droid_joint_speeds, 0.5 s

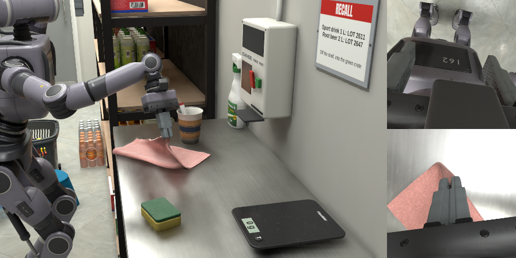R joints 77 58 -50 64 -135 102 64, 515 -605 113, 12 -42 -90, -95 -30 1, 3. L joints 163 -6 -114 57 -14 110 -120, 279 -24 415, 0 0 -100, 0 -100 0, 94. Torso joints 348. Camera 346 -1802 562, 19 92 -34, 98 -21 -1

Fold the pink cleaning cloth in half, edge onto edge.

[0.20, -0.52, -0.13, -0.62, -0.11, -0.40, -0.48, 1.00, 0.00, 0.00, 0.00, 0.00, 0.00, 0.00, 0.00, 0.00, 0.000]
